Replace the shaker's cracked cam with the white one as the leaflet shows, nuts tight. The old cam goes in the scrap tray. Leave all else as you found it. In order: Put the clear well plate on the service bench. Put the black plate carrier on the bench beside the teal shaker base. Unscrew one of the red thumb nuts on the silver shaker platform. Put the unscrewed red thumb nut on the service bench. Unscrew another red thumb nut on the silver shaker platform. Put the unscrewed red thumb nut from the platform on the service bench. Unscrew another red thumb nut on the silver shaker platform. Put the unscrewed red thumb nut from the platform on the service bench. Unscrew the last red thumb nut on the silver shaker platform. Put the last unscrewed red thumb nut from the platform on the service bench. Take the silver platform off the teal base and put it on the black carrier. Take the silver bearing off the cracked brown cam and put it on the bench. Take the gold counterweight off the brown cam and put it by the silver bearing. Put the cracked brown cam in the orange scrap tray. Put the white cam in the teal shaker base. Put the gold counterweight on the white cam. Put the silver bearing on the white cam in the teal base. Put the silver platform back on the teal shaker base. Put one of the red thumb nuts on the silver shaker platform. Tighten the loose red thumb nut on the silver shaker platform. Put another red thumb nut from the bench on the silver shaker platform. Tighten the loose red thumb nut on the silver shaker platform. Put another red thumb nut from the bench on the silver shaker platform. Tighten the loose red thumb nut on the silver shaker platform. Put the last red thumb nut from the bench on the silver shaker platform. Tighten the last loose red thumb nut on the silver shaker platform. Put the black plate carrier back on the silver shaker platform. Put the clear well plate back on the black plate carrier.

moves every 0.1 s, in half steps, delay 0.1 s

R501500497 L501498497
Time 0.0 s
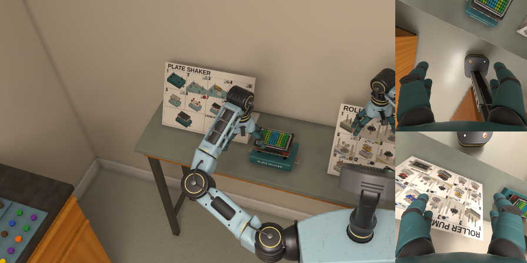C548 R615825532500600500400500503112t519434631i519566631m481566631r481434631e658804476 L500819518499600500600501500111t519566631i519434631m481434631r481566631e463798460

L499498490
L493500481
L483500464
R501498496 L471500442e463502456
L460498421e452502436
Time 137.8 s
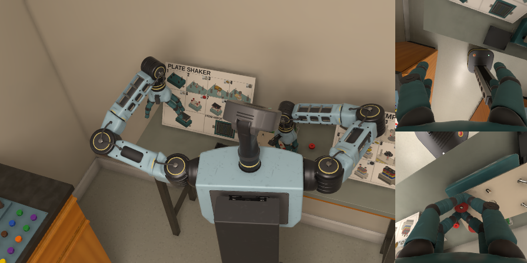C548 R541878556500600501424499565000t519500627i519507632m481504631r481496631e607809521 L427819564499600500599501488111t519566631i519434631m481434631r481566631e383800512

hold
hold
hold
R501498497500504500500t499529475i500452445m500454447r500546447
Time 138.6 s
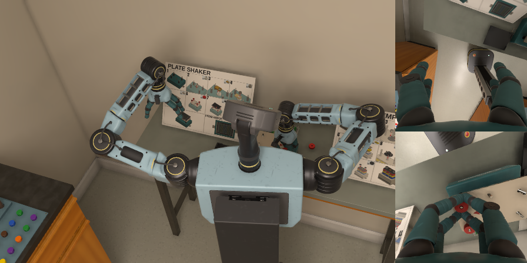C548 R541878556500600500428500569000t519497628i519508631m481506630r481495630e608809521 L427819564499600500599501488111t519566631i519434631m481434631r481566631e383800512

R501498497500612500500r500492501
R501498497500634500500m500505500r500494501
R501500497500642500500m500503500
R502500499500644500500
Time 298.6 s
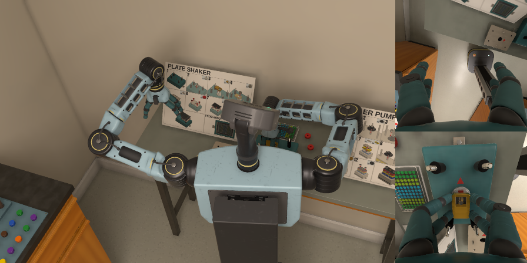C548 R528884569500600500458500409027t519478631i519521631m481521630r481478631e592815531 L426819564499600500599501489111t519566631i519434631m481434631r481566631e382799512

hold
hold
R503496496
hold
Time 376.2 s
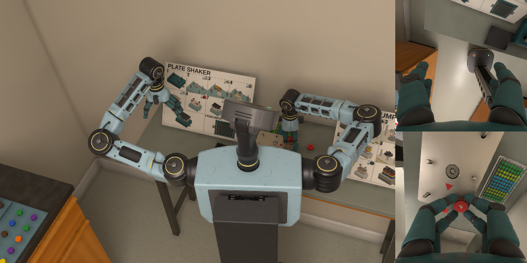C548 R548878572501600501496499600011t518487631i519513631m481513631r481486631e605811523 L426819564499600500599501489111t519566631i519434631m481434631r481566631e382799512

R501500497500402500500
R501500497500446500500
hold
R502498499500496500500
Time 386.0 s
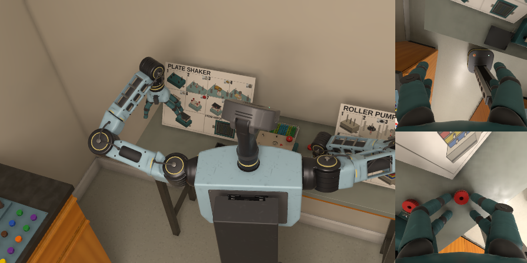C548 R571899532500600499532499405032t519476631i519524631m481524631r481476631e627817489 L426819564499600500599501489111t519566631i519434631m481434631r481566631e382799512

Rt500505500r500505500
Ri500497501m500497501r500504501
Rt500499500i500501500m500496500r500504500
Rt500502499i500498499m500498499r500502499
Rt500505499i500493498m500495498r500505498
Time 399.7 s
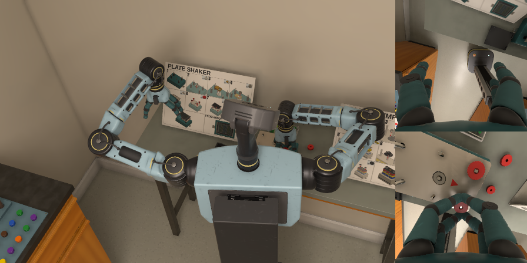C548 R541878555501600499599499484000t519497629i519505632m481504631r481499630e608812521 L426819564499600500599501489111t519566631i519434631m481434631r481566631e382799512

R502500499500642500500
R502500499500642500500e498504501
R501500497500644500500
R501500497500644500500
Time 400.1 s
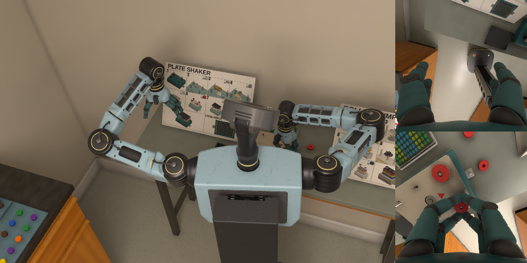C548 R541878555500600499545499411000t519497629i519505632m481505632r481499630e608814520 L426819564499600500599501489111t519566631i519434631m481434631r481566631e382799512

R501500497500644500500m500452444
R501500497500644500500
R501500497500644500500
R501500497500644500500m500452443e498504501
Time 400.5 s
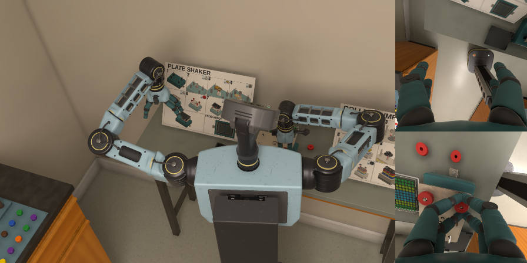C548 R540878555499600499473499404000t519497629i519505632m481506632r481499630e608815520 L426819564499600500599501489111t519566631i519434631m481434631r481566631e382799512

R501500497500644500500
R501500497500644500500
R501500497500642500500
R501500497500636500500
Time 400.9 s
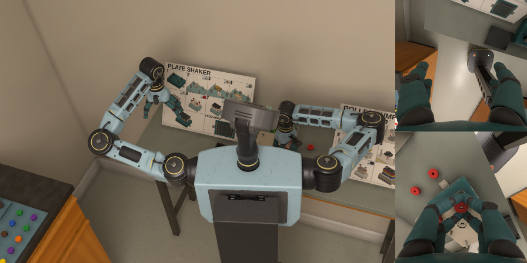C548 R540878556499600500410499456000t519497629i519505632m481506632r481499630e608816520 L426819564499600500599501489111t519566631i519434631m481434631r481566631e382799512

R501500497500596500500
R501498497500552500500r500541451
hold
Rt499529478i500455453m500454452r500538460
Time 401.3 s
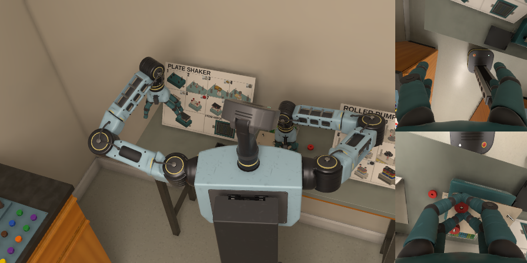C548 R541878556500600500401500517000t519497629i519505632m481506632r481502628e608818519 L426819564499600500599501489111t519566631i519434631m481434631r481566631e382799512

Rt499525483i500459463m500457462r500534469
Rt499524483i500460464m500458463r500533470
R499500498500498500500t500522486i500463469m500461468r500530475
R499500498500494500500t500510494i500478485m500476483r500514489
R499500498500482500500t500496501i500500497m500497496r500493501
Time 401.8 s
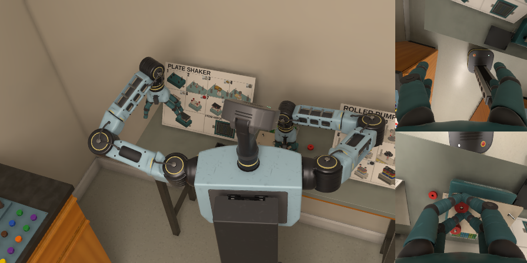C548 R541878556500600500402500518000t519496629i519505632m481508633r481501628e608818519 L426819564499600500599501489111t519566631i519434631m481434631r481566631e382799512

R499498498500466500500t499491502i500508500m500505498r500485503
R501498497500436500500i500508500
R501498497500402500500t500494501
R504500498501374502500i500504500r500495501e499486503
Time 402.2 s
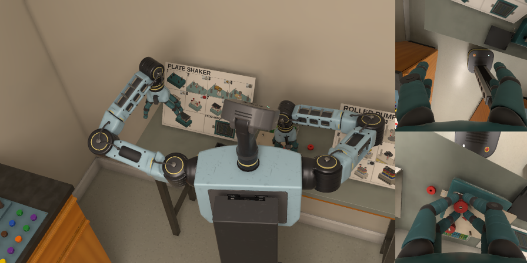C548 R540878556500600500400500493007t518488631i519511631m481512631r481489630e608818520 L426819564499600500599501489111t519566631i519434631m481434631r481566631e382799512

R502500499501360502500
R502498499501354502500r500499500
R501498497502354499500
R501498497502354499500
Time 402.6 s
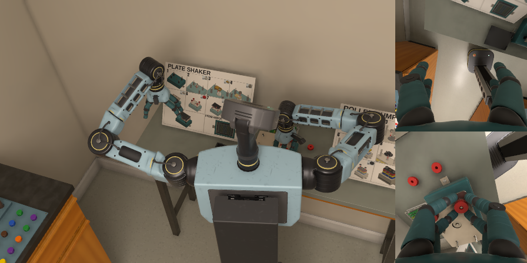C548 R540878556499600499436499423012t519486631i519514631m481513631r481486631e608816520 L426819564499600500599501489111t519566631i519434631m481434631r481566631e382799512

R501498497502354499500
R501500497500354500500
R501500497500354500500e499488503
R501498497500354500500
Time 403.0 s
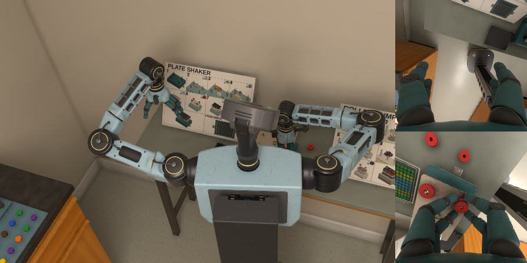C548 R540878555500600499516499401012t519486631i519514631m481513631r481486631e608815520 L426819564499600500599501489111t519566631i519434631m481434631r481566631e382799512

R501498497500354500500
R501498497500354500500
R501500497500354500500
R502498499500354500500
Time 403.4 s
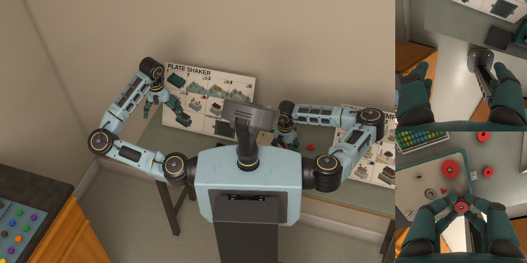C548 R541878555501600499585499448012t519486631i519514631m481513631r481486631e608813521 L426819564499600500599501489111t519566631i519434631m481434631r481566631e382799512

R502498499501354502500e497486504
R502498499501354502500
R503498496500354500500
R501498497500354500500
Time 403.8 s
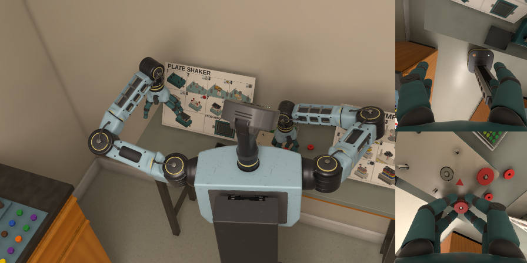C548 R542878556501600500595500531012t519486631i519514631m481513631r481486631e608811521 L426819564499600500599501489111t519566631i519434631m481434631r481566631e382799512

R501500497500354500500
R501500497500354500500
R503500496500354500500
R503498496500354500500e500492500
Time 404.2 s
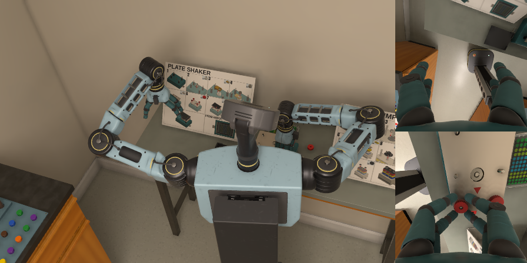C548 R542878556501600500539499592012t519486631i519514631m481513631r481486631e607811521 L426819564499600500599501489111t519566631i519434631m481434631r481566631e382799512

R501498497500354500500
R501498497500354500500
R501500497500354500500
R502500499500378500500
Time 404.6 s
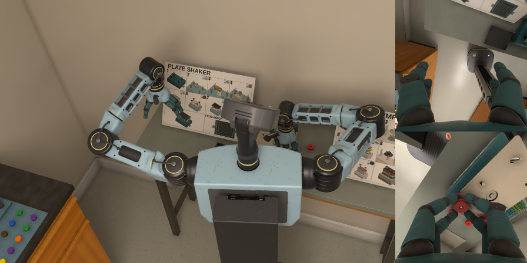C548 R541877556500600501446499584012t519486631i519514631m481513631r481486631e608809521 L426819564499600500599501489111t519566631i519434631m481434631r481566631e382798511

R502500499500424500500
hold
hold
hold
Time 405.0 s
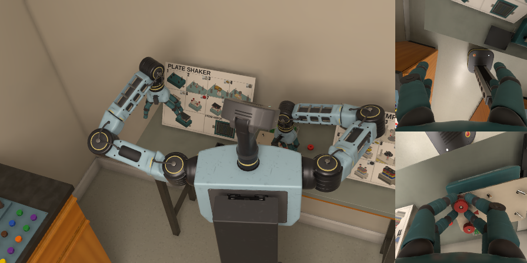C548 R541878557500600501422499562012t519486631i519514631m481513631r481486631e608809521 L426819564499600500599501489111t519566631i519434631m481434631r481566631e382798511

hold
Rt500505500i500495500m500495500r500505500
R501498497500502500500
Rm500495500
R501498497500502500500t500505500i500495500m500495500r500505500
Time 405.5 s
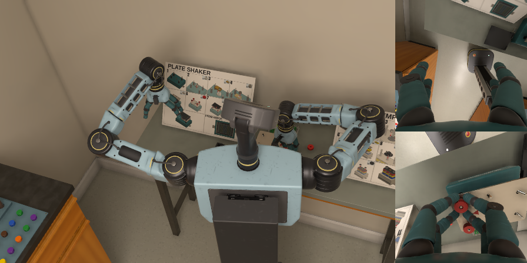C548 R541877557500600501422500563004t519490631i519510631m481510631r481490631e607809521 L426819564499600500599501489111t519566631i519434631m481434631r481566631e382798511

R501500497500504500500t500505500i500495500m500495500r500505500
R501500497500506500500i500495500r500505500
R501500497500518500500t500508496i500487494m500487494r500513494
R501500497500538500500t500523485i500466476m500465475r500534476e497494504
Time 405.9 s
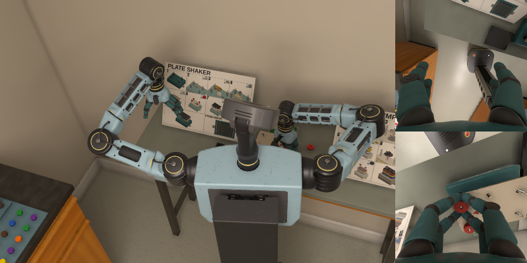C548 R541877556500600501424500565000t519494631i519507632m481507632r481493632e607809521 L426819564499600500599501489111t519566631i519434631m481434631r481566631e382798511

R501500497500576500500t500534472i500454453m500453452r500546453
R501498497500610500500t499535470i500453447m500453446r500547447
R501498497500634500500
R501498497501644502500t499533472
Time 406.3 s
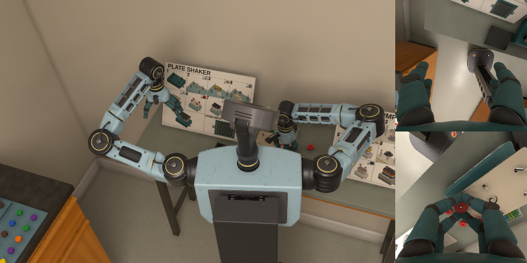C548 R541878557501600500470500595000t519497629i519506631m481504631r481496630e607809521 L426819564499600500599501489111t519566631i519434631m481434631r481566631e382799512

R501498497501648502500
R501498497500648500500
R501498497500648500500e498504501
R501498497500648500500
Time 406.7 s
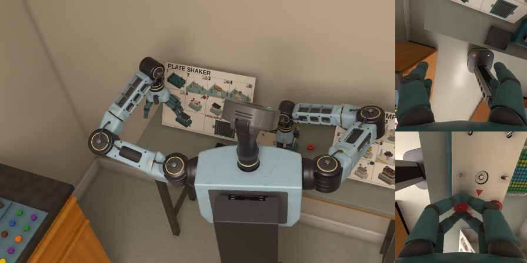C548 R542878556500600500544500590000t519497629i519506631m481504631r481496630e608810521 L426819564499600500599501489111t519566631i519434631m481434631r481566631e382799512

R501498497502648499500
R500498496500648500500
R498498496500646500500
R499498498500646500500e500504500
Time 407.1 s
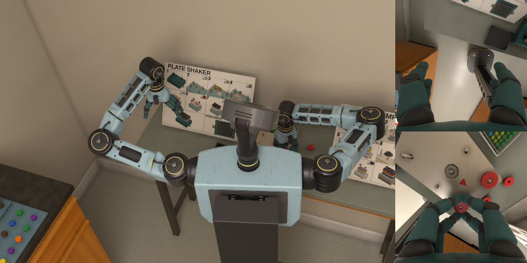C548 R542878555500600499599500514000t519497629i519506631m481504631r481496630e608812521 L426819564499600500599501489111t519566631i519434631m481434631r481566631e382799512

R499498498500646500500
R499498498500648500500
R499498498500648500500
R499498498500648500500
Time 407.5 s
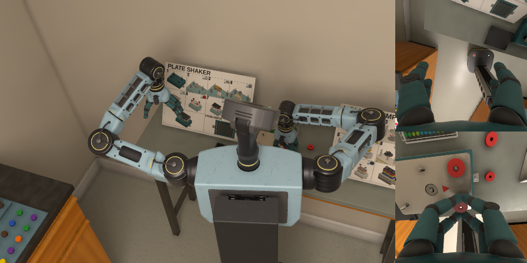C548 R541878555500600499575500434000t519497629i519506631m481504631r481496630e608813520 L426819564499600500599501489111t519566631i519434631m481434631r481566631e382799512

R500498500499648498500e500506500
R500498500499648498500
R500498500499648498500
R500498500502648499500
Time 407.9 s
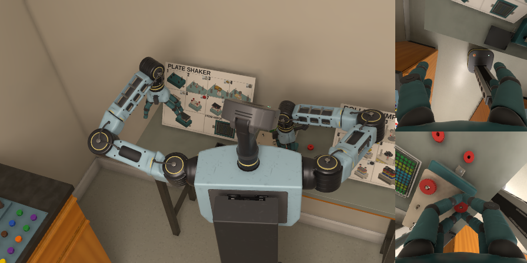C548 R540878555500600499509499400000t519497629i519506631m481504631r481496630e608814520 L426819564499600500599501489111t519566631i519434631m481434631r481566631e382799512

R502498499502648499500e500506500
R502498499500648500500
R502498499500648500500
R502498499500648500500
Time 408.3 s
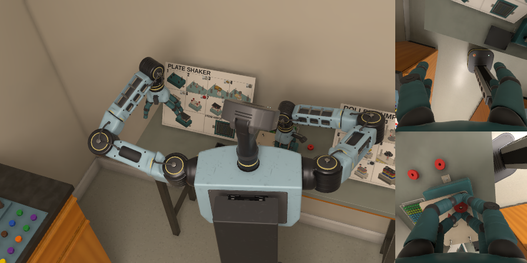C548 R540878556500600500430499429000t519497629i519506631m481504631r481496630e608816520 L426819564499600500599501489111t519566631i519434631m481434631r481566631e382799512

R502498499500646500500
R502498499500638500500e498504501
R501498497500600500500
hold
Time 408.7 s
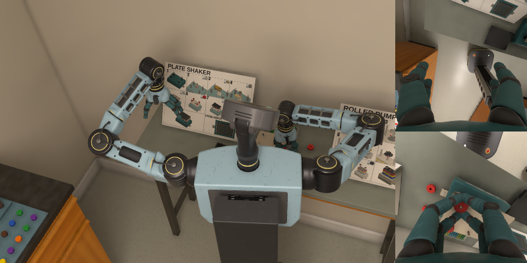C548 R540878556500600500400500504000t519497629i519506631m481504631r481496630e608818520 L426819564499600500599501489111t519566631i519434631m481434631r481566631e382799512

hold
Rt500530477i500455456m500456455r500543457
Rt500529478i500456457m500456456r500543458
Rt499530477i500456456r500543457
R501498497500498500500t499527480i500458462m500459461r500540462
R501498497500494500500t499513491i500474481m500474481r500525482
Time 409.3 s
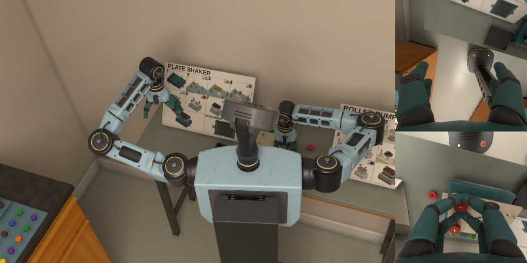C548 R540878556500600500402500518000t519497629i519506631m481504631r481496630e608817520 L426819564499600500599501489111t519566631i519434631m481434631r481566631e382799512

R503498496500482500500t500496500i500498497m500499497r500501497
R503498496500466500500t500490502i500508500m500509500r500491500
R504498498500436500500r500492501
R501498497500402500500i500506501
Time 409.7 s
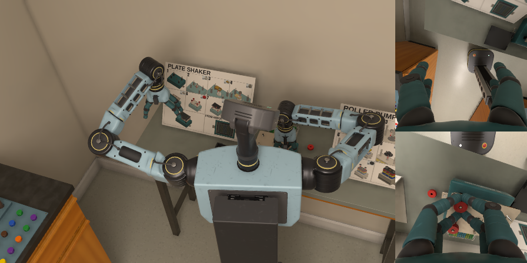C548 R540878556500600500400500510000t519493629i519508630m481507630r481493630e608817520 L426819564499600500599501489111t519566631i519434631m481434631r481566631e382799512

R502498499501374502500r500496501
R501500497500360500500
R502500499500356500500r500499500e499488503
R501500497500354500500
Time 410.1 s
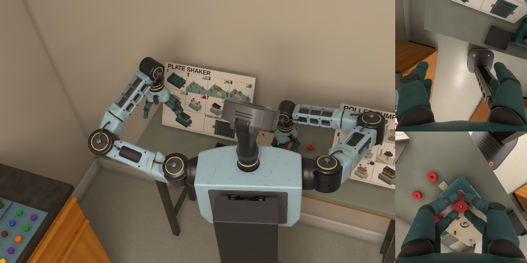C548 R540877556499600500415499447010t519487631i519513631m481513631r481487631e608816520 L426819564499600500599501489111t519566631i519434631m481434631r481566631e382799512

R501498497500354500500
R501498497500354500500
R501498497500354500500
R501500497501354502500e497486504
